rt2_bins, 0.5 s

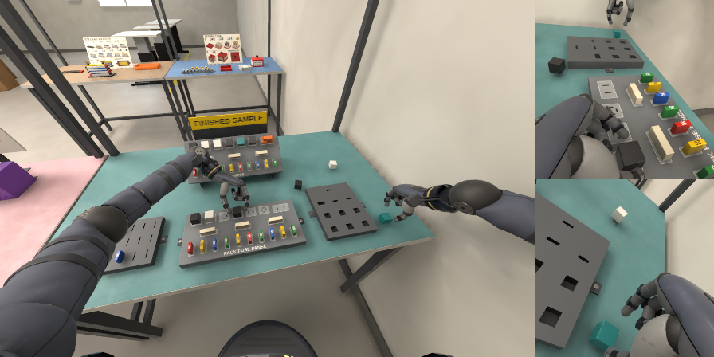R 468 -404 72, 0 0 -100, 100 6 0, 25, tips 15 19 124, 15 75 125, 7 43 74, -10 40 66, -22 39 60. L 490 104 53, -70 -15 -70, -20 98 -1, 24, tips 15 -19 124, 15 -73 125, 6 -44 69, -10 -41 61, -22 -40 55. Base. Head 0 45. Camera 132 0 555, 71 0 -71, 0 -100 0

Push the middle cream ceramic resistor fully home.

0 128 128 128 128 128 128 188 128 128 128 128 128 128 128 128 128 128 128 128 128 128 128 128 128 140 128 128 128 194 128 127 128 128 128 128 128 128 131 128 128 130 128 128 131 128 128 128 128 128
